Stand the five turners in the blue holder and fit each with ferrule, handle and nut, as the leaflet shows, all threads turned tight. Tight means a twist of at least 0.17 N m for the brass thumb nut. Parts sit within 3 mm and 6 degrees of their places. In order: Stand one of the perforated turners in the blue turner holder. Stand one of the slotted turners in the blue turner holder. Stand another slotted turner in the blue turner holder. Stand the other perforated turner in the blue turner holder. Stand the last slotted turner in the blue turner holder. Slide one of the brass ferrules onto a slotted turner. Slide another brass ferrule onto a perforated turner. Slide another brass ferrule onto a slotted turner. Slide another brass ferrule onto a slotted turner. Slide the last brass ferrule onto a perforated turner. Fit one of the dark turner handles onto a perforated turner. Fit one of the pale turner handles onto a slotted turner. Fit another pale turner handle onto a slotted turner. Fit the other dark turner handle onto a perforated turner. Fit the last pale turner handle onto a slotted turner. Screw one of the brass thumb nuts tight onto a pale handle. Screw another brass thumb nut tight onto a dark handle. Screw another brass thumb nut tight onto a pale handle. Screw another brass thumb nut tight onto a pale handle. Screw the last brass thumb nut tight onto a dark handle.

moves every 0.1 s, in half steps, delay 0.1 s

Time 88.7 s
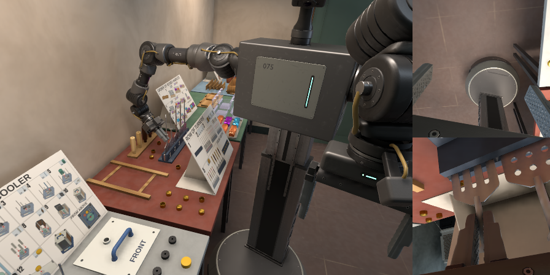C528 R459655535567563462550500587007e446549549 L553571315500600500418500558110e609491342

R502502499500500500513
hold
hold
hold
R500498500
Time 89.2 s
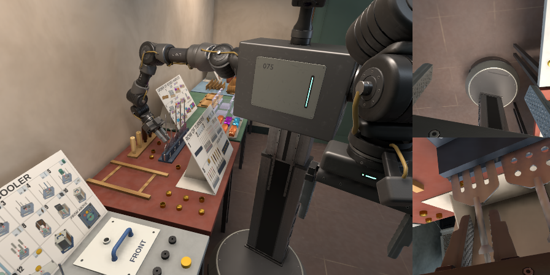C528 R459656535567563462550500587020e446549548 L553571315500600500418500558110e609491342

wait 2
R500500500
hold
R498498501500500500519
R486484508
R473466514
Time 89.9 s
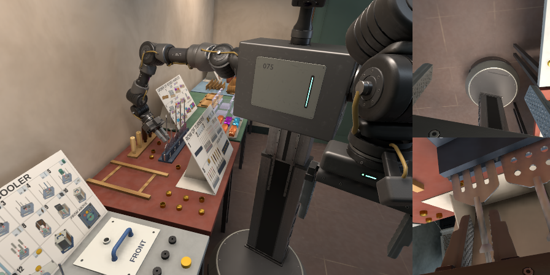C528 R459655535567563462550500587027e446549549 L553571315500600500418500558110e609491342

R467454510500498504500
R468452495499496509500
R465466451499484526500
R463484407499474543500
R469506377499464549500
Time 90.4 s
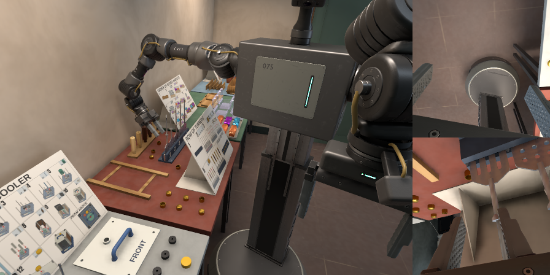C528 R450646531561571466543506590039e448543551 L553571315500600500418500558110e609491342

R480522373503462542500
R496536371505462530500
R510544374507464519500
R524550378509464512500
R531552379507464508500
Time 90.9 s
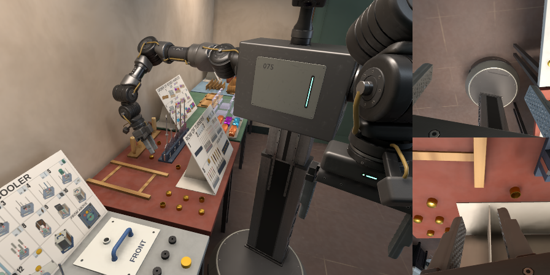C528 R448653499547587486509511599039e444546547 L553571315500600500418500558110e609491342

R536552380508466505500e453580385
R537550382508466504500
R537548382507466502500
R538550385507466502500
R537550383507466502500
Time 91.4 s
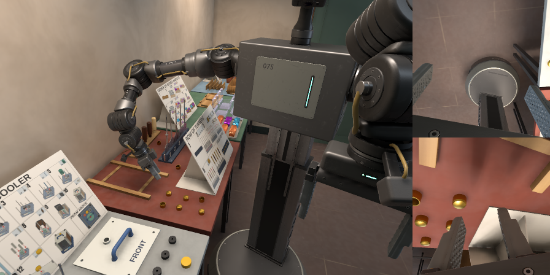C528 R457666469545589506479504598039e434566518 L553571315500600500418500558110e609491342

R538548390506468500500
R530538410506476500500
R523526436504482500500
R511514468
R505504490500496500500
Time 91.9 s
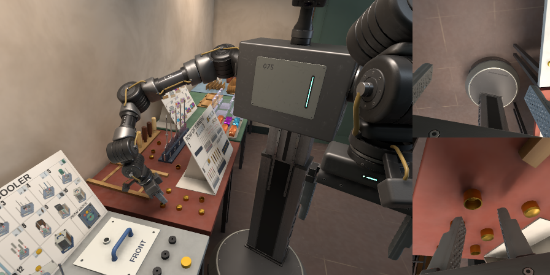C528 R465676447542588520457499590039e435580484 L553571315500600500418500558110e609491342

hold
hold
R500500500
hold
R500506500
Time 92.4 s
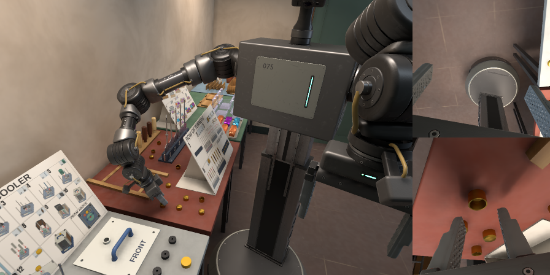C528 R465676446542588521457499590039e436581482 L553571315500600500418500558110e609491342

R497518499
R497530499
R497534499
R500526500
hold
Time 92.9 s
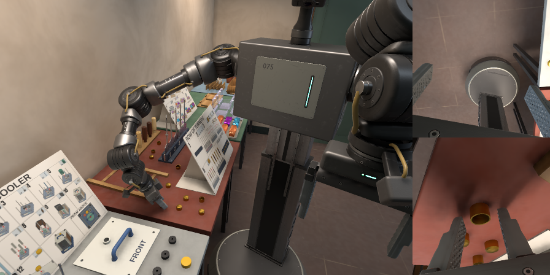C528 R464682446542588521457500590039e437584480 L553571315500600500418500558110e609491342

hold
hold
R500500500500500500461
hold
hold
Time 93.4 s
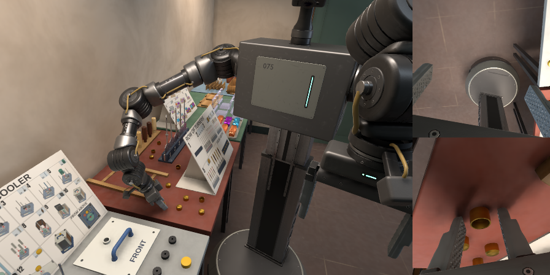C528 R464683446542588521457499590038e438584480 L553571315500600500418500558110e609491342

hold
hold
hold
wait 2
R500476504e491482510
R499450515e481464529
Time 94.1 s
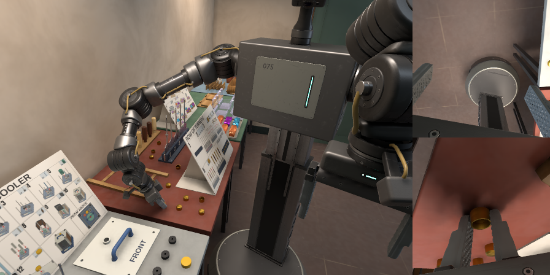C528 R464683446542588521457499590022e438584480 L553571315500600500418500558110e609491342

R495428543498504501500e473450566
R493422573500510500500
R489418596500514500500
R489420602500516500500
R489420607500518500500
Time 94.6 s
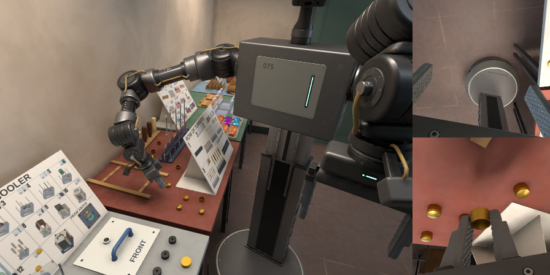C528 R463664461542589517463500593022e432573498 L553571315500600500418500558110e609491342

R488420605500518500500
R490420604499518498500
R488418605499518498500
R488420605501518497500
R488420605502518499500
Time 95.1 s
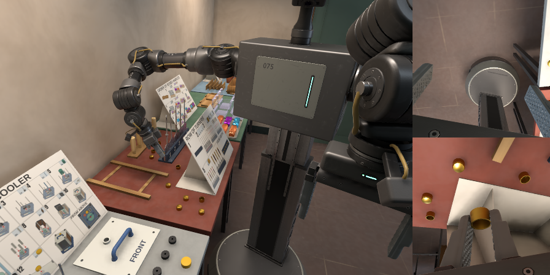C528 R459644488544589509479500598022e436555531 L553571315500600500418500558110e609491342

R490422604502518499500
R490420604501518497500
R490422604499518498500e573424580
R488422605499518498500e570400561
R486428606501516497500e559384533
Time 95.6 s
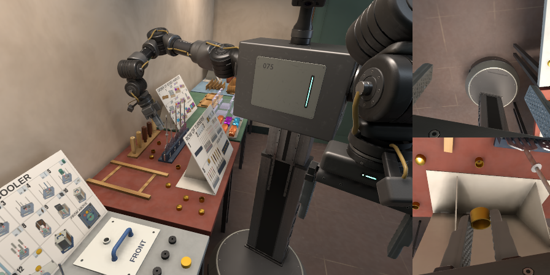C528 R457624514546589502495500600022e453537557 L553571315500600500418500558110e609491342

R485436602501514497500e552380513
R488468581502508499500e536418504
R492494559503504501500
R495508532
R497506514500500500500
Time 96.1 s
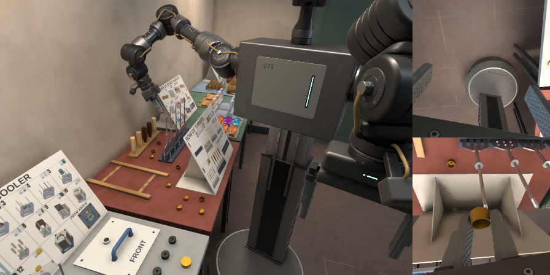C528 R454614535547588499503499600022e464514561 L553571315500600500418500558110e609491342

hold
hold
hold
hold
R501494497
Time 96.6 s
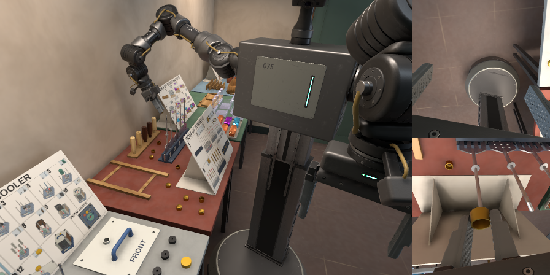C528 R454615536547588499503500600022e464514561 L553571315500600500418500558110e609491342

R501490497
R500490500
R504496500
R518500497
R533500496
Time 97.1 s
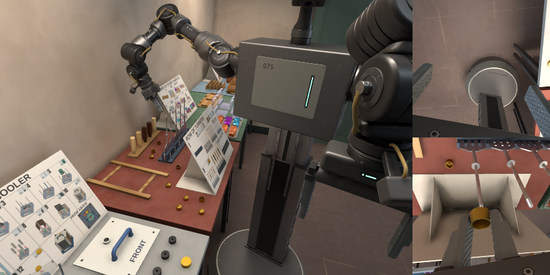C528 R454613535547588499503500600022e464513561 L553571315500600500418500558110e609491342

R533502496
R525504497
R510506498
R502508499
R500512500
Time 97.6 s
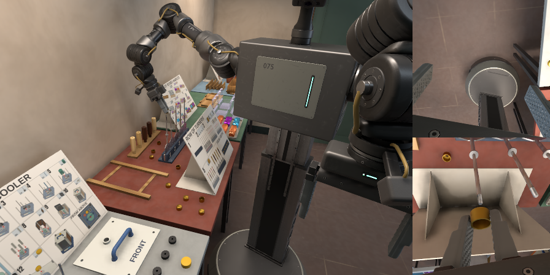C528 R460614535547588499503500600022e467512563 L553571315500600500418500558110e609491342

R500514500
hold
hold
hold
R500512500
R500528500
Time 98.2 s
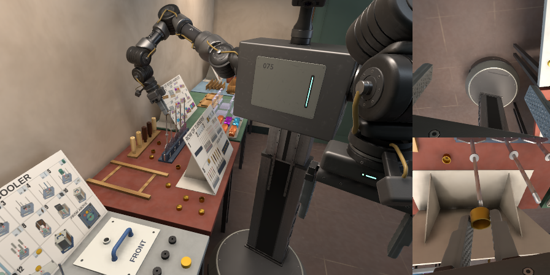C528 R460616535547588499503500600022e466514563 L553571315500600500418500558110e609491342

R498550501
R496580501
R493596503
R491592505
R491572505
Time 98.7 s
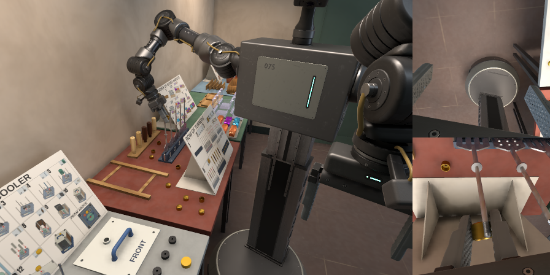C528 R460629534547588499503500600021e460521561 L554572315500600500418500558110e610491342

R491554505
R489536504
R488526507
R487522505
hold
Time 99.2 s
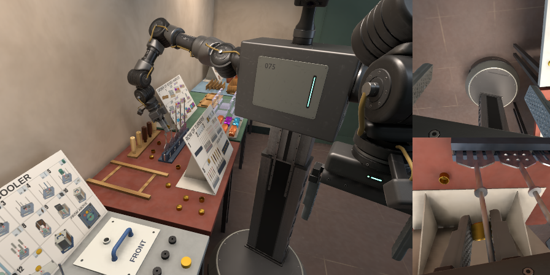C528 R461640534548588499503500600022e455528558 L554571314500600500418500558110e609491342

hold
R499510503
R509496501
R511484502
R511468502
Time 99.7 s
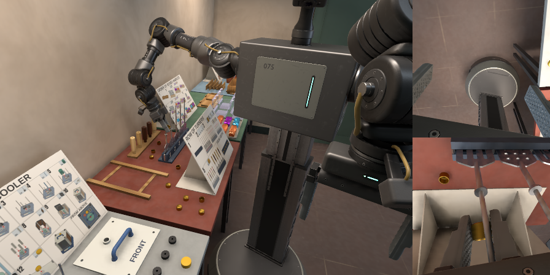C528 R462640534547588499503500600022e456527559 L553571315500600500418500558110e609491342

R511446500e528468517
R511428500e536460521
R504416500
R501416502
R499430503
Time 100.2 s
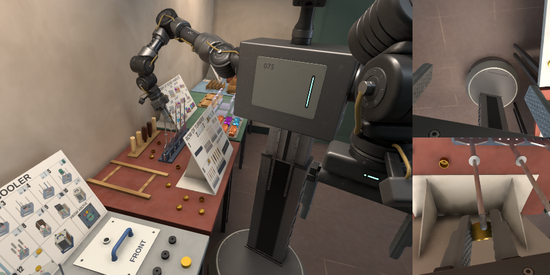C528 R463624535546589499503500600022e464518563 L553571315500600500418500558110e609491342

R500448500
R500470500
hold
hold
hold
